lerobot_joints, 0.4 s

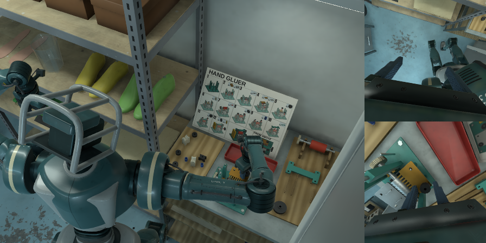R joints 48 101 -72 106 -90 65 143, 297 -528 93, 0 -1 -100, 70 -72 1, 39. L joints 130 60 -75 128 -40 113 -118, 229 221 432, 0 0 -100, -34 -94 0, 110. Torso joints 381. Base. Camera -501 -402 1421, 61 10 -79, 14 -99 -2
{"right_j1.pos": 47.9, "right_j2.pos": 100.9, "right_j3.pos": -72.4, "right_j4.pos": 106.3, "right_j5.pos": -89.9, "right_j6.pos": 65.1, "right_j7.pos": 142.5, "right_grip.pos": 36, "left_j1.pos": 130.3, "left_j2.pos": 60.0, "left_j3.pos": -74.9, "left_j4.pos": 128.1, "left_j5.pos": -39.6, "left_j6.pos": 112.5, "left_j7.pos": -118.2, "left_grip.pos": 100, "t1.pos": 381.2, "forward.pos": 0.0, "left.pos": 0.0, "turn_left.pos": 0.0}

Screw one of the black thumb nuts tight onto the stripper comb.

{"right_j1.pos": 46.9, "right_j2.pos": 101.1, "right_j3.pos": -71.7, "right_j4.pos": 106.4, "right_j5.pos": -89.7, "right_j6.pos": 64.6, "right_j7.pos": 115.9, "right_grip.pos": 36, "left_j1.pos": 130.3, "left_j2.pos": 60.0, "left_j3.pos": -74.9, "left_j4.pos": 128.1, "left_j5.pos": -39.6, "left_j6.pos": 112.5, "left_j7.pos": -118.2, "left_grip.pos": 100, "t1.pos": 381.2, "forward.pos": -0.1, "left.pos": -0.2, "turn_left.pos": 0.0}
